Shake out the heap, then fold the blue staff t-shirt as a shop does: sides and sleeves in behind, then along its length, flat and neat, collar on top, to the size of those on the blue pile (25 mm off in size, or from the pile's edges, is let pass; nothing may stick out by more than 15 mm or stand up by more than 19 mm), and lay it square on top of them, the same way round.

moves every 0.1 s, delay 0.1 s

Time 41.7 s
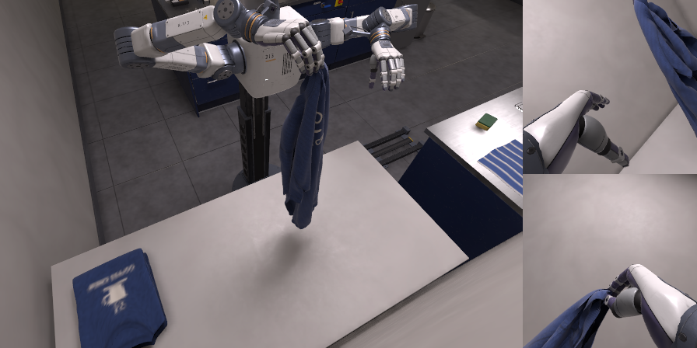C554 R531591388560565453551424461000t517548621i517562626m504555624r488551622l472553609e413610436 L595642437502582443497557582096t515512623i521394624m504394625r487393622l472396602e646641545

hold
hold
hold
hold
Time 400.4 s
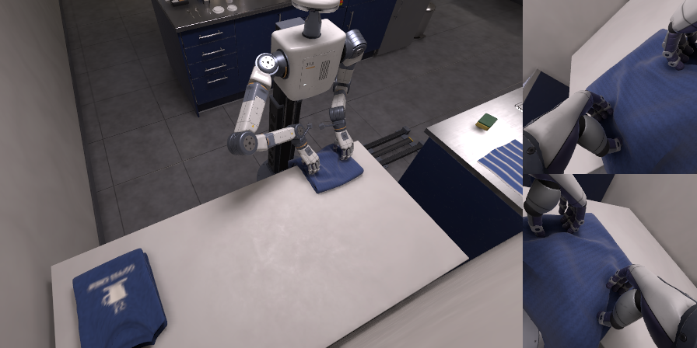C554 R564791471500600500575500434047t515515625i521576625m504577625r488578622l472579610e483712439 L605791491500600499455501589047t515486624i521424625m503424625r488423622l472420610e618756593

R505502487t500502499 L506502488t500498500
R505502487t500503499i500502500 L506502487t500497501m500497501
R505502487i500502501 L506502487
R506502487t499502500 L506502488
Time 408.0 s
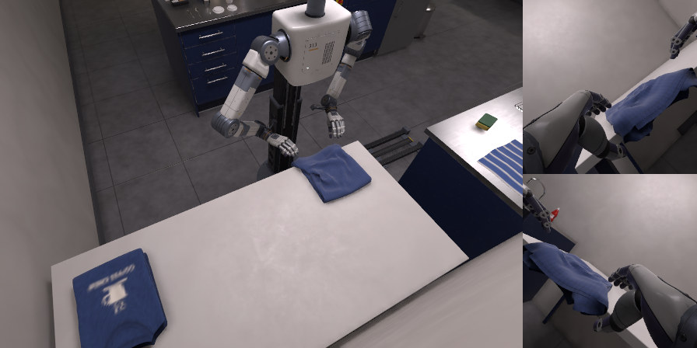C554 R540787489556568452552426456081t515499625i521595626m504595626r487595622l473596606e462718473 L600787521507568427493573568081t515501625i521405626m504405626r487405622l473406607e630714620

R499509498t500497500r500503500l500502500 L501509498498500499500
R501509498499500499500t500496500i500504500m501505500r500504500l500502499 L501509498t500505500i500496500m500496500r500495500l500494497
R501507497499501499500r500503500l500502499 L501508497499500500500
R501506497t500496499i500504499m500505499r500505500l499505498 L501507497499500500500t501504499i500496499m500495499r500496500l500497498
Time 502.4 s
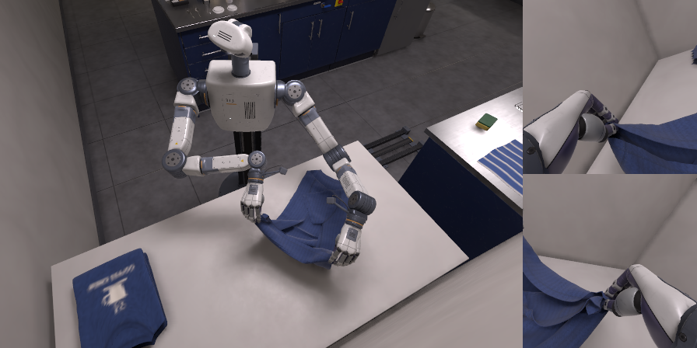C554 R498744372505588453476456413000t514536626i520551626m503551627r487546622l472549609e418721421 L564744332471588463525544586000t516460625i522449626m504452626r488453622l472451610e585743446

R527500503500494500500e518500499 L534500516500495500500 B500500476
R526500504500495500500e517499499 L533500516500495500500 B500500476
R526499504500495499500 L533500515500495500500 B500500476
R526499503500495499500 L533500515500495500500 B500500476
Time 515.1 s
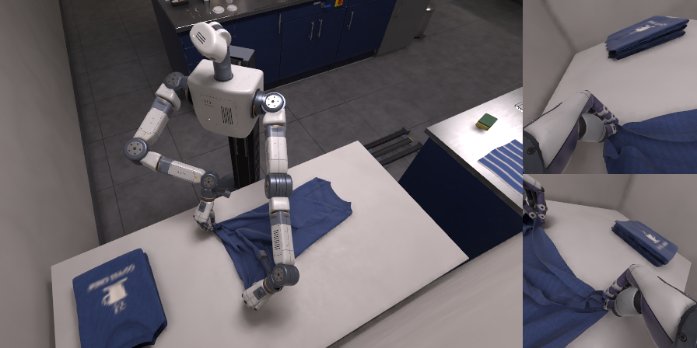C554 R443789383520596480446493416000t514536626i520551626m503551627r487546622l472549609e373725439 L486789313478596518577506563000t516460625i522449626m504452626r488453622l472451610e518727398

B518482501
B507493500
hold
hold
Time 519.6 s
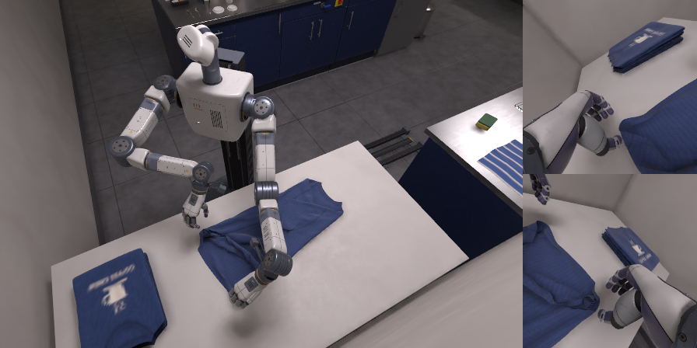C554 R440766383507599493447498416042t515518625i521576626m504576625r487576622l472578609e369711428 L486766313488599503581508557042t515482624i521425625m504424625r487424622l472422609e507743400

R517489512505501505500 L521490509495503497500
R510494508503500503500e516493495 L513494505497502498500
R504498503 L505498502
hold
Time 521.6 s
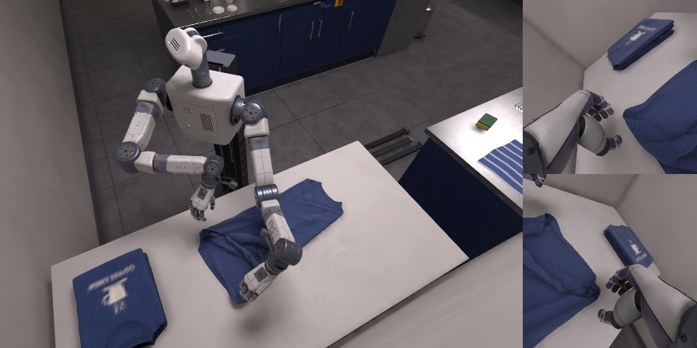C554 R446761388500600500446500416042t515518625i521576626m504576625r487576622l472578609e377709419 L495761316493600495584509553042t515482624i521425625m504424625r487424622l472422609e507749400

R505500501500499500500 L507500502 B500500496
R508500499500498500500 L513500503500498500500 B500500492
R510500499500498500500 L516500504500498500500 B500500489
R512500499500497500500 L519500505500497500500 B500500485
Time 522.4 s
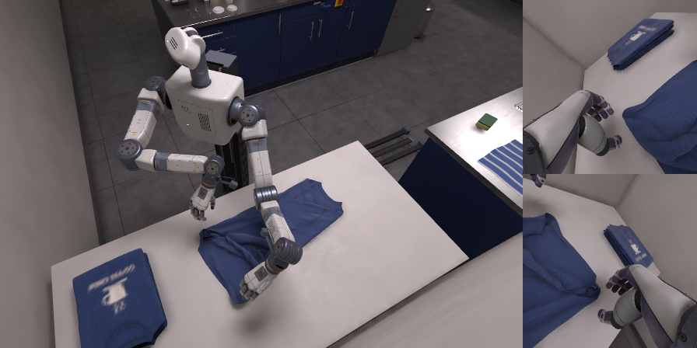C554 R446761388500600500446500416042t515518625i521576626m504576625r487576622l472578609e378709422 L495761316493600495584509554042t515482624i521425625m504424625r487424622l472422609e506751399

R518500500499495500500 L529500508500496500500e510504506 B500500479
R517500500499496500500 L528500508500495500500 B500500480
R515500500500496500500 L524500507501496500500 B500500482
R513500500500497500500 L522500505500497500500 B500500485
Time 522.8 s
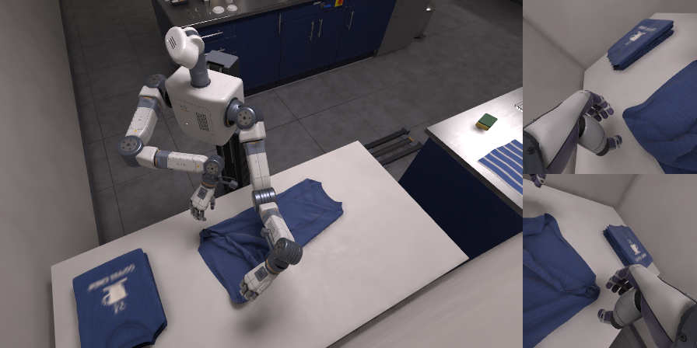C554 R446761388500600500446500416042t515518625i521576626m504576625r487576622l472578609e378708426 L495761316492600495584509553042t515482624i521425625m504424625r487424622l472422609e504753398

R511500500500497499500 L518500504500497500500 B500500488
R509500500 L513500503 B500500491
R505500500500499500500 L507500502 B500500495
hold
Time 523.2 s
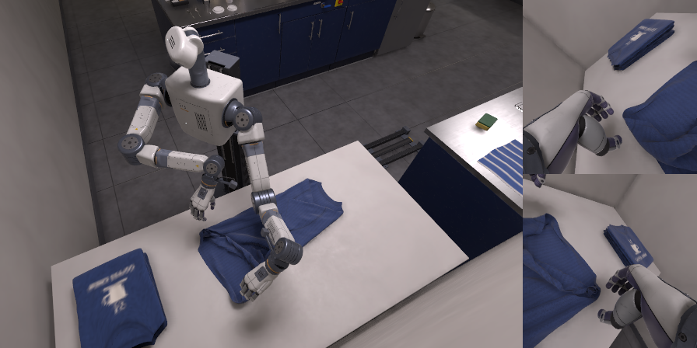C554 R446761388500600500446500416042t515518625i521576626m504576625r487576622l472578609e378708428 L495761316492600495584509553042t515482624i521425625m504424625r487424622l472422609e504754397

hold
hold
hold
L494506500500502500500
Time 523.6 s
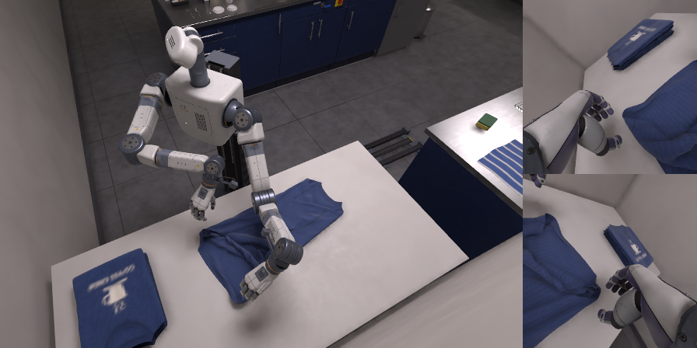C554 R446761388500600500446500416042t515518625i521576626m504576625r487576622l472578609e379708428 L495761316492600495584509553042t515482624i521425625m504424625r487424622l472422609e504754397

L489513499500504500500
L484520499500506500500
L483523498500506500500
L484526499500507500500
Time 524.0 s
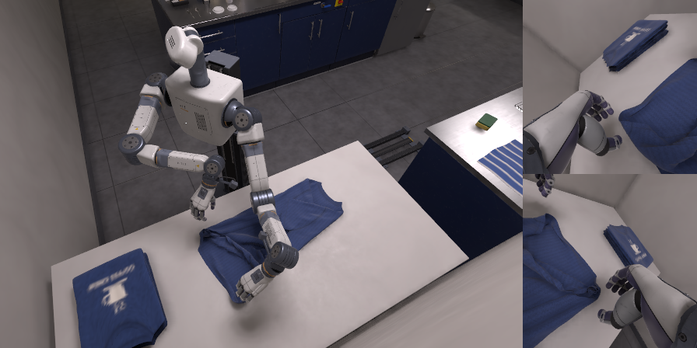C554 R446761388500600500446500416042t515518625i521576626m504576625r487576622l472578609e379708428 L491766316492600495587509549042t515482624i521425625m504424625r487424622l472422609e503755398

L487527499500508500500
L491529499500507500500
L495530499500505500500
L498530500
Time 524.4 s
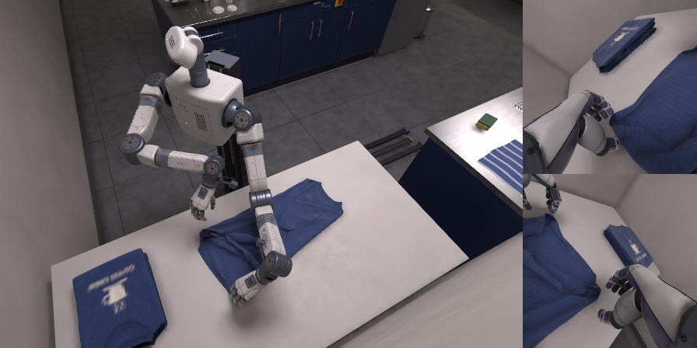C554 R446761388500600500446500416042t515518625i521576626m504576625r487576622l472578609e379708428 L486778315492600497591509540042t515482624i521425625m504424625r487424622l472422609e501756399

L500528500
L501524500
L500520500
L500512500
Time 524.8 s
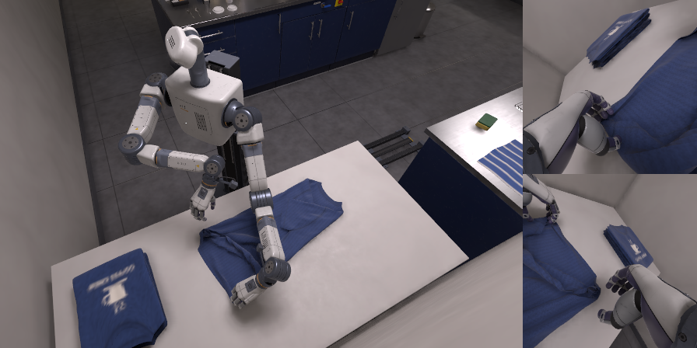C554 R446761388500600500446500416042t515518625i521576626m504576625r487576622l472578609e379708428 L486789315492600497592509538042t515482624i521425625m504424625r487424622l472422609e501758401

hold
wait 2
L500500500
Li500499500r500503500l500503500
L500502499t500495500i500502500m500501500r500505500l500506500
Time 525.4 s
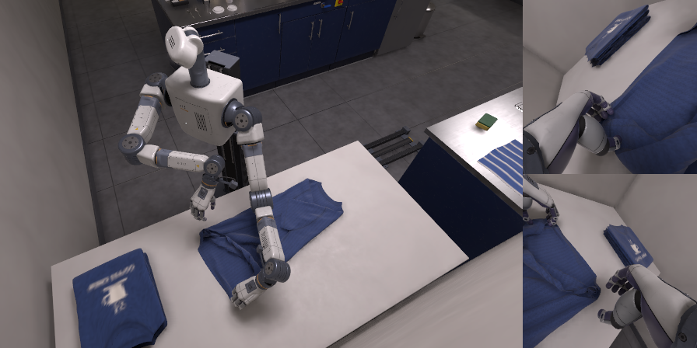C554 R446761388500600500446500416042t515518625i521576626m504576625r487576622l472578609e379708428 L486791315492600497592509538042t515482624i521424625m504424625r487424622l472422609e501759401

L501503498t501489499i500505500m500503500l500505500
Lt501486497i500507499m500504499r500503500
Lt501488497i500507499m500505499r500503500l500503500
Lt500492498i500506499m500505499r500504500l500504500
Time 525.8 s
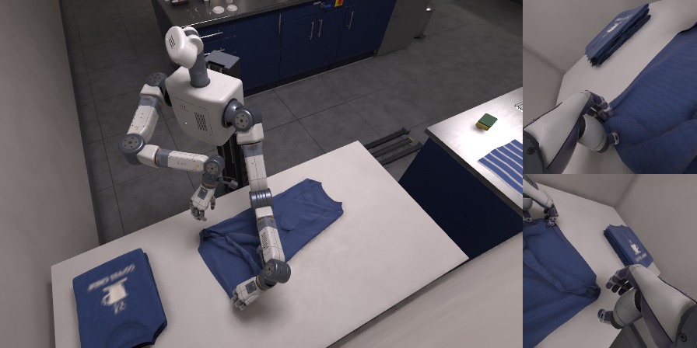C554 R446761388500600500446500416042t515518625i521576626m504576625r487576622l472578609e379708428 L486792315492600497592509538026t516470622i521430624m504428625r487429622l472427609e501759401

Lt500495500r500504500
Li500503500m500503500r500503500l500503500
Lt500497500i500503500m500503500r500503500l500503500
Lt500496499i500504500m500503500r500503500l500503500
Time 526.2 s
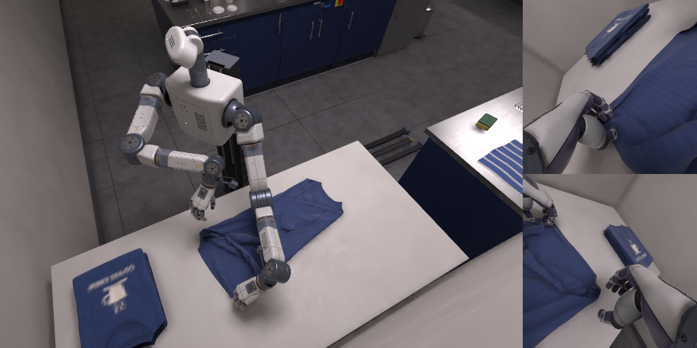C554 R446761388500600500446500416042t515518625i521576626m504576625r487576622l472578609e379708428 L486792315492600497592509538015t516464622i521435624m504433624r487434622l472432609e501759401

Lt500496499m500503500r500504500l500503500
Li500503500m500503500l500503500
Lt500497500i500503500m500503500r500503500l500503500
Lm500503500l500503500
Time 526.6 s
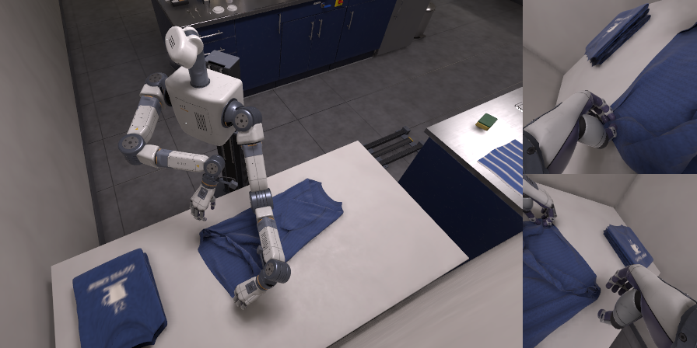C554 R446761388500600500446500416042t515518625i521576626m504576625r487576622l472578609e379708428 L486792315492600497592509538007t516460621i521440624m504437624r487438622l472436609e501759401

Lt500497500i500502500r500503500
Lt500497499i500503499m500503499r500503500l500503500
Lt500497499m500503500r500503500
Lt500497499i500503499l500502500
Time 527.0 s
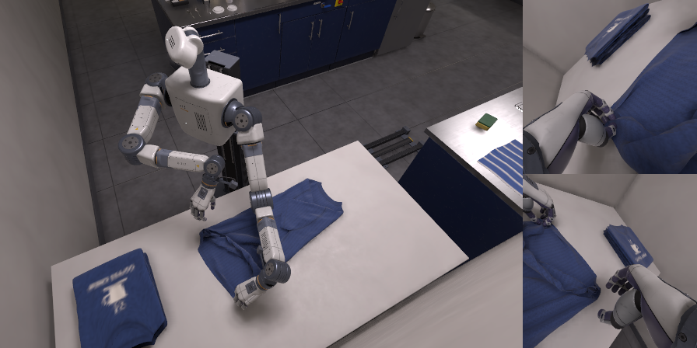C554 R446761388500600500446500416042t515518625i521576626m504576625r487576622l472578609e379708428 L486792315492600497592509538002t516457621i521442624m504440624r487441622l472439609e501759401

hold
Lt500496499i500503499r500501500l500501500
Lm500502499l500501500
Li499504499r500501500
Ll500501500
Lr500501500
Lt500496499
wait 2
Lt500495498i500505499r500501500l501501500
Lm501502500
Ll500501500
L500497500m500502500
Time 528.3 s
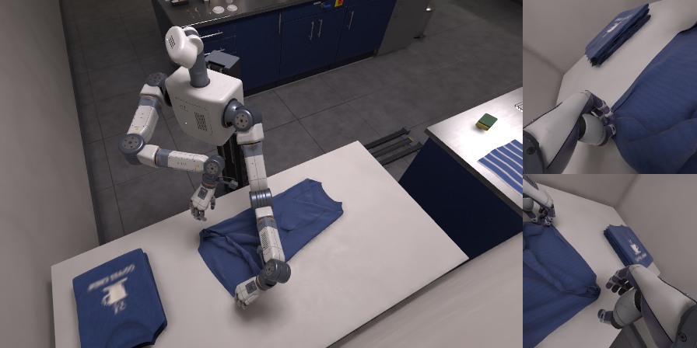C554 R446761388500600500446500416042t515518625i521576626m504576625r487576622l472578609e379708428 L486792315492600497592509538000t516457622i521442624m504442624r487445622l473443609e501759401

L500491500r500501500l500501500
L499485498i500505498
L499481497t501494498
L499479496
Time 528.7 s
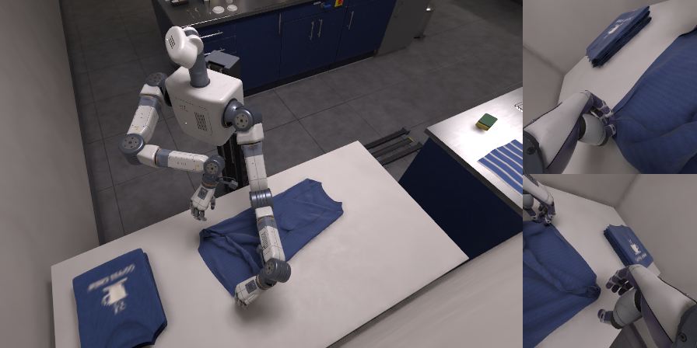C554 R446761388500600500446500416042t515518625i521576626m504576625r487576622l472578609e379708428 L486789315492600497592509538000t516457622i521443624m504443624r487446622l473444609e501758400

L498479495500499500500
L498479493499497501500e494493493
L498480490499495503500e493494493
L498481487498494503500
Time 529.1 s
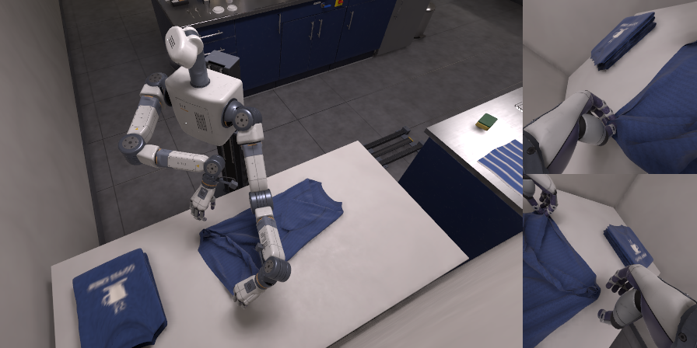C554 R446761388500600500446500416042t515518625i521576626m504576625r487576622l472578609e379708428 L485780313492600496591509540000t516457622i521442624m504443624r487446622l473444609e501755398

L498482484499494503500
L498483482498494503500
L498486481498494502500
L498489482499494502500
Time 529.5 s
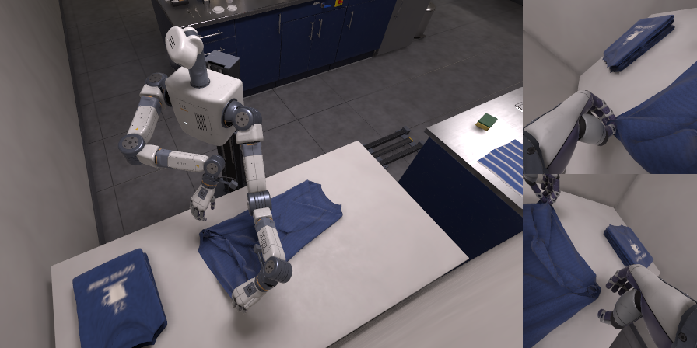C554 R446761388500600500446500416042t515518625i521576626m504576625r487576622l472578609e379708428 L484773306487599493587514547000t516457622i521443624m504443624r487446622l473444609e499751394

L498490483499495502500m500501500
L498494487
hold
hold
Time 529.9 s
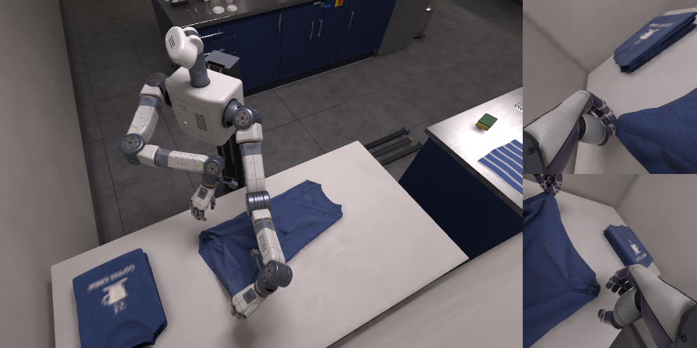C554 R446761388500600500446500416042t515518625i521576626m504576625r487576622l472578609e379708428 L484769300486599491583517552000t516457622i521443624m504444624r487446622l473444609e498747390

hold
Li500506499
L500500500
Lm500502499r500501500l500501500
Lt500493498
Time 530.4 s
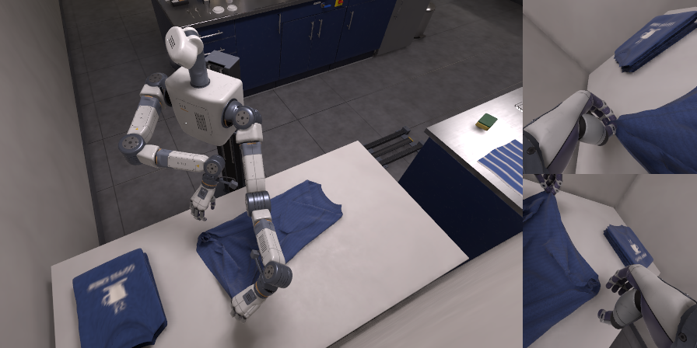C554 R446761388500600500446500416042t515518625i521576626m504576625r487576622l472578609e379708428 L484769299486599491583517552000t516457622i521444625m504445624r487447622l473445609e498746390

Ll500501500
Rt500498500i499503500m500499499 Li499506498r500501500
Rt500490501i498511501m500486492r500493498l501498500 Lm500502500l500501500
Rt500480501i496521501m501472474r501477484l503481495 Lt500492497
Rt501475499i496523499m502472463r502465461l506463477 Lr500501500
Rt501480497i497517496m501485462r502475454l505466459 Li500507498l500501500
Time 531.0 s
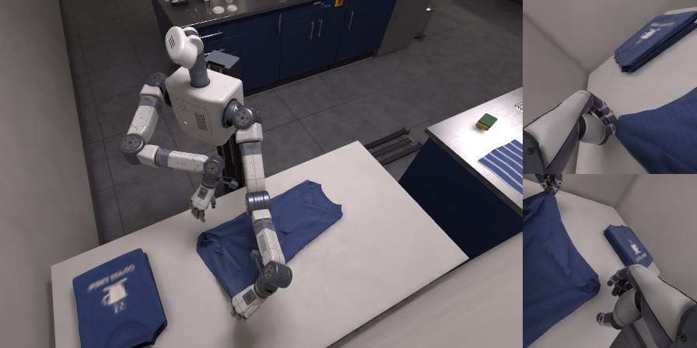C554 R446761388500600500446500416051t514508626i519589627m505559614r488565616l474571609e379708428 L484769299486599491583517552000t516457622i521443625m504445624r487447622l472446609e498746390

Ri498508497m501495480r501490465l502484459 Lm501502499
Rm501498492l501498478
Rm500500496l501501491
Rm500501496l500501497
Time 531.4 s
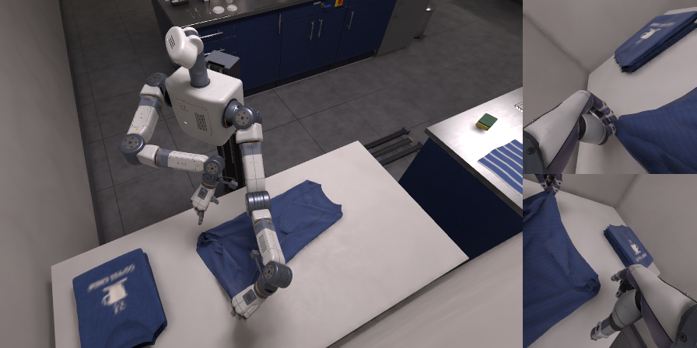C554 R446761388500600500446500416069t515488623i516601625m506543578r490540568l478539563e379708428 L484769299486599491583517552000t516457622i521444625m504445624r487448622l472446609e498746390

Rr500501499l500500498
R500501499t500502500i500503499
R499502497500499500500t500502501
R498503495500498500500t500503501i499500500
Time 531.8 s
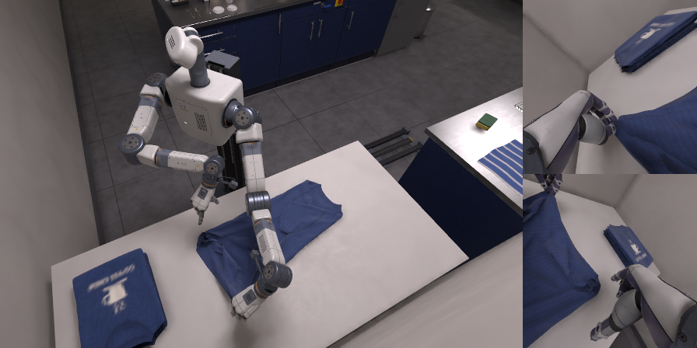C554 R446761388500600500446500416069t515488623i516602625m506544574r490540566l478539560e379708428 L484769299486599491583517552000t516457622i521444625m505445624r487448622l472447609e498746390

R497503493500498500500
R497504493500498500500t500506502i500498501
R497504492500498500500t500510502i500493502m500500498r500500498l501500498e498506501
R497505492500497500500t499505500i500496500m500499500r501500500l501500500e496510502
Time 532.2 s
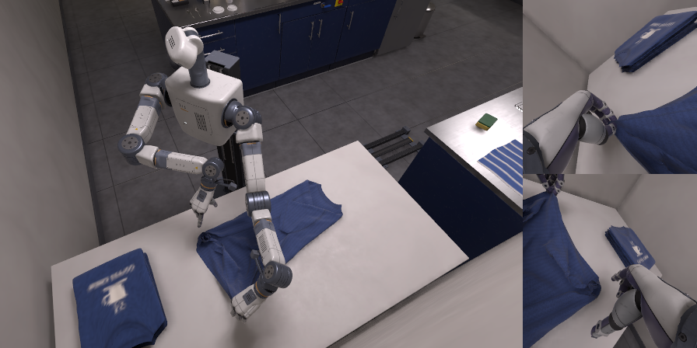C554 R445763386500600500448500414065t515492624i515601625m506544574r490540566l478539560e378709428 L484769299486599491583517552000t516457622i521444625m505445624r487448622l472447609e498746390

R497506492500497500500t500502499m500500501e497511502
R496506492500497500500t500500499i500496499m500500501r500500501e496509502 L500500500
R497507491500497500500t500503499
R497507491500497500500t500505500i500496498
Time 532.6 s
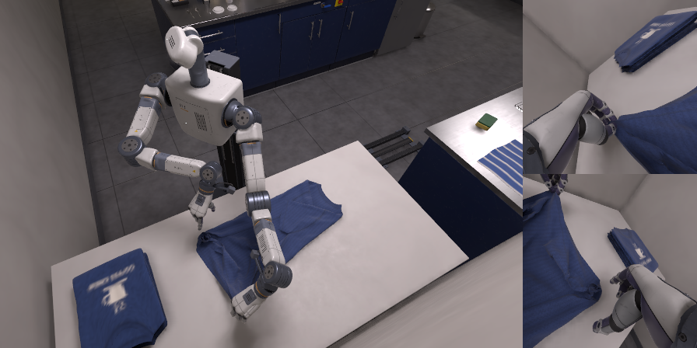C554 R444765382500600500452500412055t515498624i515593627m506544574r490540566l479539560e377712429 L484769299486599491583517552000t516457622i521444625m505445624r487448622l472447609e498746390

R498508492499497500500t500505500i500500499e497508502
R498508492499496500500t500506500i500496500e496512503
R498508492500496499500t500505500i500495500e497513503
R498508492500497500500t500505500i500490500e498511503
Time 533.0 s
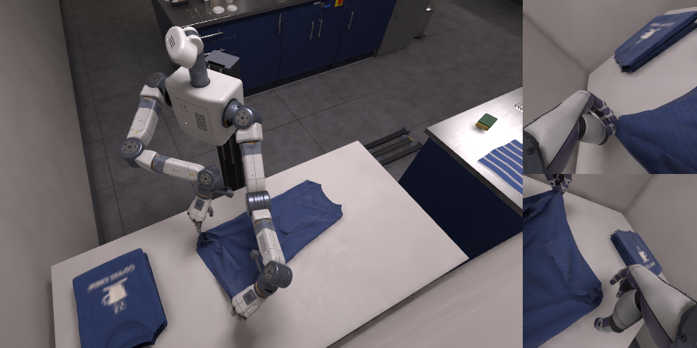C554 R443768379500600500456500410047t515504624i515590625m506544574r490540566l479539560e376716430 L484769299486599491583517552000t516457622i521444625m505445624r487448622l472447609e498746390

R499509493500497500500t500505500i500496500e499511503
R500509494500497500500t500510500i500495500e501510502
R500509494500498500500t500504500i500495500
R500509495500498500500t500509500
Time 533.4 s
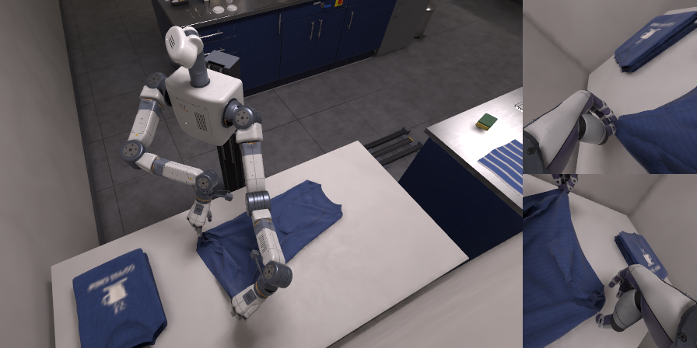C554 R443771376500600500460500408036t515512624i515582626m506544574r490540566l479539560e375720431 L484769299486599491583517552000t516457622i521444625m505445624r487448622l472447609e498746390

R500508495t500503500i500495500e501508502
R500508496t500509500i500495500e502510503
R500509496t500503500i500495500
R501508496t500503500i500495500
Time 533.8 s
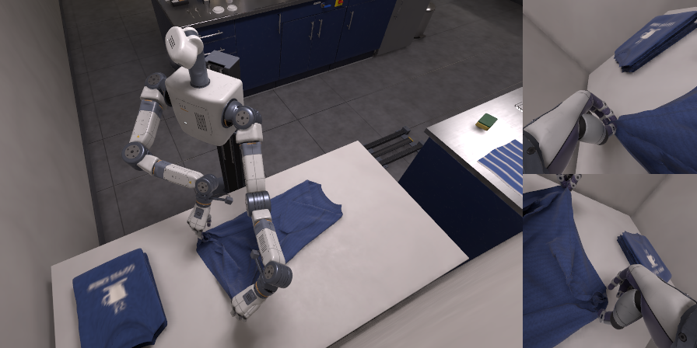C554 R443775374500600501462500408025t515519624i515575626m506543574r490540566l479539560e376723431 L484769299486599491583517552000t516457622i521444625m505445624r487448622l472447609e498746390

R501508497t500503500i500495500e503509502
R501507498t500504500i500494500e502510503
R500506498t500504500i500494500
R500505498t500504500
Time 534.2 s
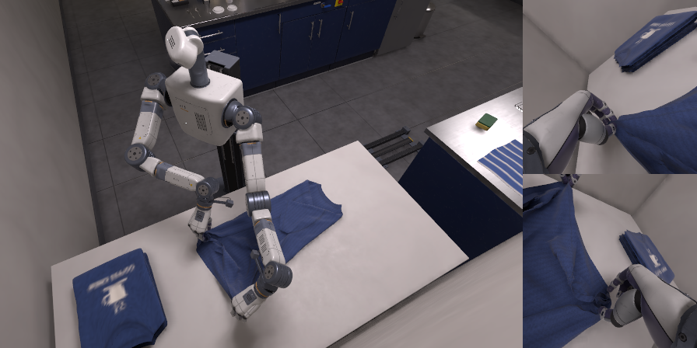C554 R443778373500600500462500408018t515524624i515569626m506543574r490540566l479539560e377726432 L484769299486599491583517552000t516457622i521444625m505445624r487448622l472447609e498746390

Rt500501500
Rt500506499i500494499m500500499r500500499l500500499
Rt500502500i500499500m500501500r500499500
Rm500500501r500499500
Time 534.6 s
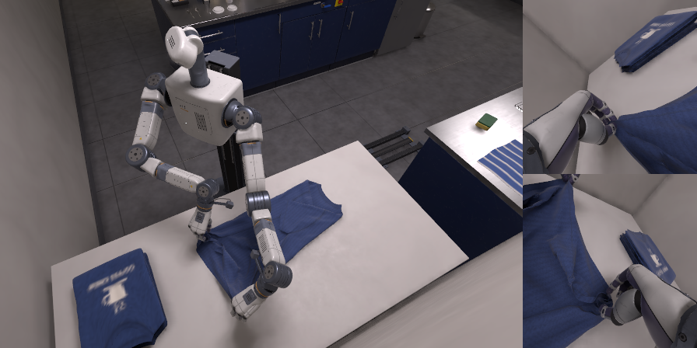C554 R443779372500600500462500408013t515527624i515565626m506543574r490540566l479539560e378727433 L484769299486599491583517552000t516457622i521444625m505445624r487448622l472447609e498746390

R500500500m500500501r500500501
R500503500r500501500l500500501
R500508500e502509503
R501511501e501515506
R501513501e503515506
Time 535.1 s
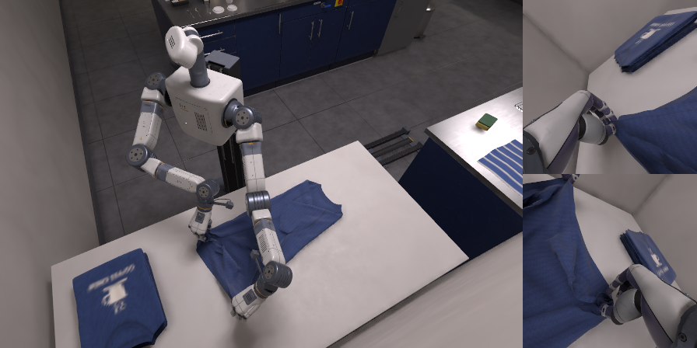C554 R443781372500600500462500408010t515528624i516564626m506544575r490540566l479539560e378728433 L484769299486599491583517552000t516457622i521444625m505445624r487448622l472447609e498746390

R500512501
R500511500
R500506500
hold
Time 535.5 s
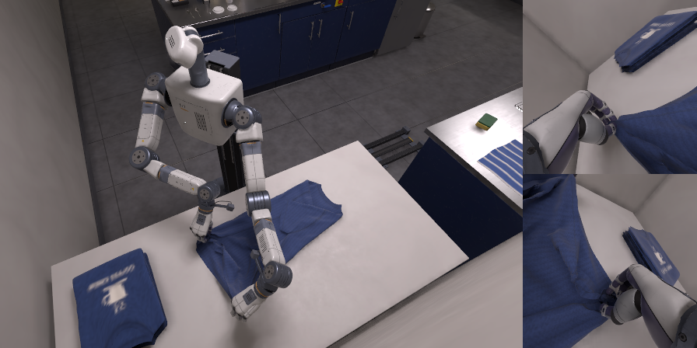C554 R443785372500600500462500408010t515528624i516564626m506544575r490540566l479539560e379733435 L484769299486599491583517552000t516457622i521444625m505445624r487448622l472447609e498746390

hold
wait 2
R499503500t500502499i500498499
R498505499t500507498i500493498m500500498r500500499l500500498
Rt500502500i500498500m500500499r500499500l500500499
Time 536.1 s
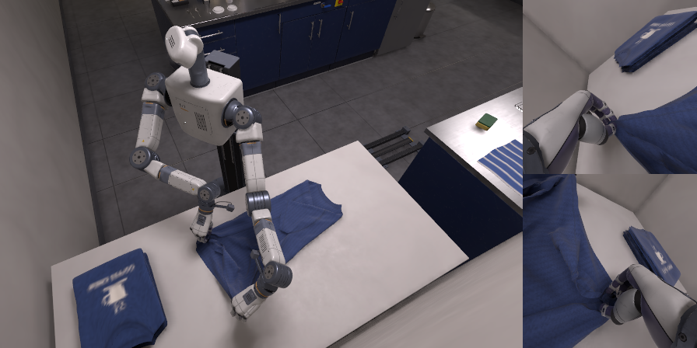C554 R443786372500600500462500408010t515529624i516563625m506544575r490540566l479539560e379733435 L484769299486599491583517552000t516457622i521444625m505445624r487448622l472447609e498746390

Rt500505499i500495499m500500499r500500499
R500500500t500509498i501492498m500500497r500500497l501501498
Rt501512497i502488496
Rm500500497r500500497l501501497
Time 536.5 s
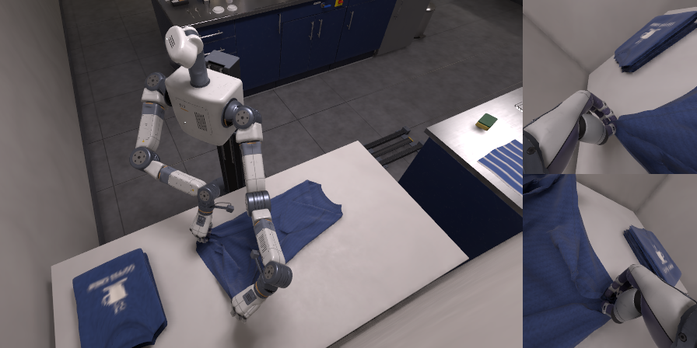C554 R443787372500600500462500408000t515536623i516556624m506544572r490540565l479539558e379734435 L484769299486599491583517552000t516457622i521444625m505445624r487448622l472447609e498746390

Rt501507498m500500497r500500497
Ri501492498m500500497l500500498
Rt500508497i501492497m500500497r500500497l500500498
Rt501508497m500500497l500500498
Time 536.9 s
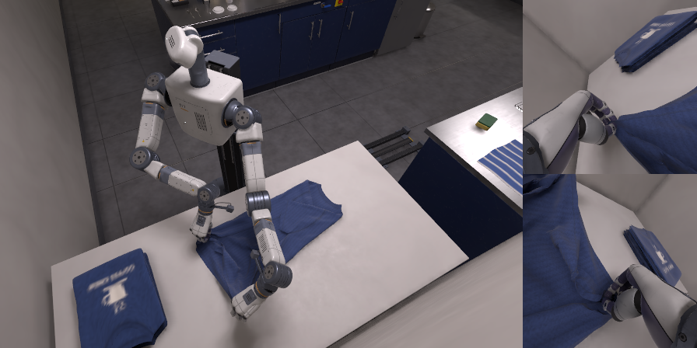C554 R443787372500600500462500408000t516539623i517554624m506544568r490540561l479540555e379734435 L484769299486599491583517552000t516457622i521444625m505445624r487448622l472447609e498746390

Rt501509497i502491497m500500497r500501497l500501498
Rm500500497l500501498
Rl500501498
Rm500501498r499501499
Rt500510497l500501499
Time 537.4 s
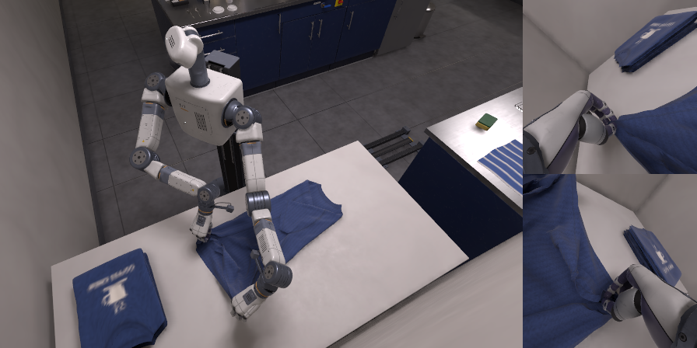C554 R443787372500600500462500408000t516539623i517553624m506544564r490541557l478541552e379734435 L484769299486599491583517552000t516457622i521444625m505445624r487448622l472447609e498746390

Ri501491496r500501499
Rr500501499
R500496500r500501499
R500492500
R500488500
R500487500
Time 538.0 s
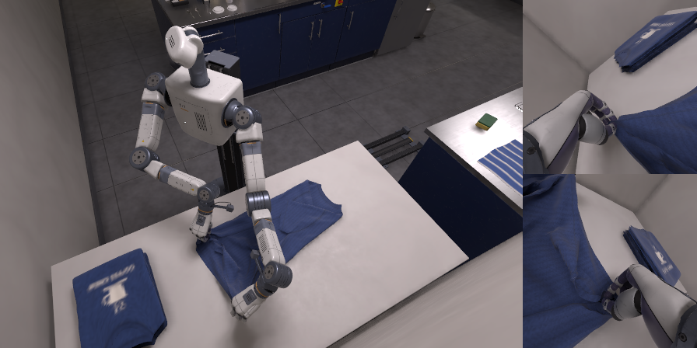C554 R443786372500600500462500408000t516539623i517554624m506545563r490543556l478542551e379733435 L484769299486599491583517552000t516457622i521444625m505445624r487448622l472447609e498746390

R500484500
R500483500
R500488500
hold
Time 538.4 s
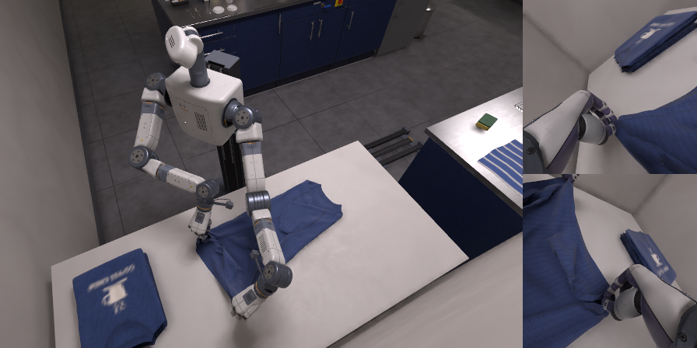C554 R443780372500600500462500408000t516539623i517554624m506545563r490543556l478542551e378731434 L484769299486599491583517552000t516457622i521444625m505445624r487448622l472447609e498746390

hold
hold
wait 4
R497495502499501500500
R495490505499502500500
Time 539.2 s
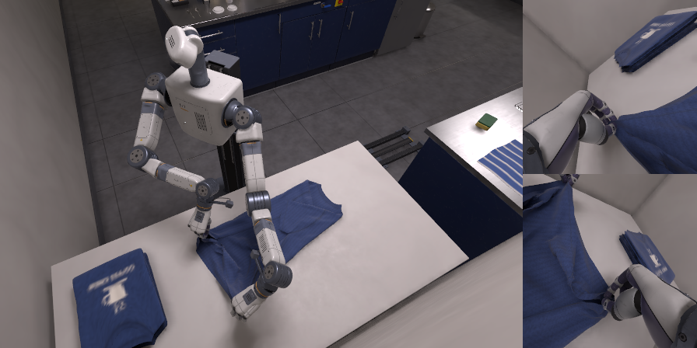C554 R443778372500600500462500408000t516539623i517554624m506545563r490543556l478542551e378730434 L484769299486599491583517552000t516457622i521444625m505445624r487448622l472447609e498746390

R492485508498503501500
R491484510498504501500
R490484512498504501500e489493499
R489486513498504501500
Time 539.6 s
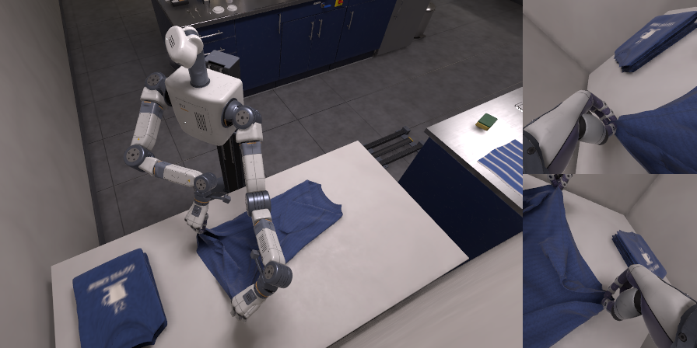C554 R440773376499600497458497409000t516539623i517554624m506545563r490543556l478542551e375729434 L484769299486599491583517552000t516457622i521444625m505445624r487448622l472447609e498746390

R488490515498504501500
R488493517498505501500
R487496518499505501500
R487497518499504501500
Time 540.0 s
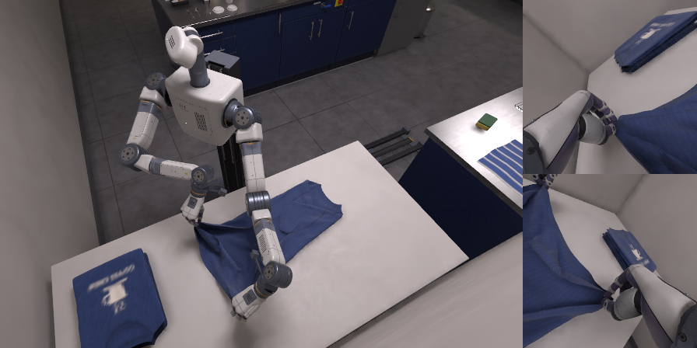C554 R435769382498600494452494412000t516539623i517554624m506545563r490543556l478542551e370728434 L484769299486599491583517552000t516457622i521444625m505445624r487448622l472447609e498746390

R487498519500504501500e488501504
R488499520500504501500e488495502
R488499519500504501500e488490500
R488499517499504501500e489493501
